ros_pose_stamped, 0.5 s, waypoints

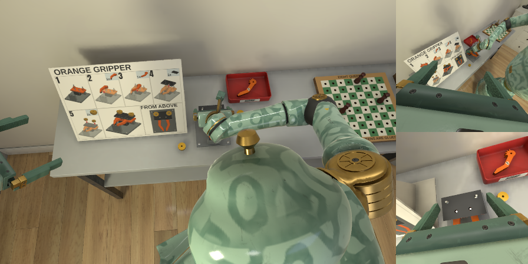R 480 -189 78, 60 -26 -76, -40 -92 0, 110. L 423 267 466, 27 -77 -57, -96 -24 -13, 110. Base. Camera 97 67 993, 34 -17 -93, -47 -88 -1
right_pose: {position: {x: 0.4796, y: -0.1887, z: 0.0779}, orientation: {x: 0.917, y: -0.192, z: 0.342, w: 0.072}}
right_gripper: {position: 0.1096}
left_pose: {position: {x: 0.4231, y: 0.2667, z: 0.4659}, orientation: {x: 0.681, y: -0.568, z: 0.397, w: 0.236}}
left_gripper: {position: 0.1100}
base: {forward: 0.0000, left: 0.0000, turn_left: 0.000}

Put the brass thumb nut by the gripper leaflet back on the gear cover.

right_pose: {position: {x: 0.4748, y: -0.1744, z: 0.0969}, orientation: {x: 0.932, y: -0.174, z: 0.309, w: 0.071}}
left_pose: {position: {x: 0.4229, y: 0.2667, z: 0.4663}, orientation: {x: 0.684, y: -0.563, z: 0.398, w: 0.237}}
base: {forward: 0.0002, left: 0.0002, turn_left: 0.000}
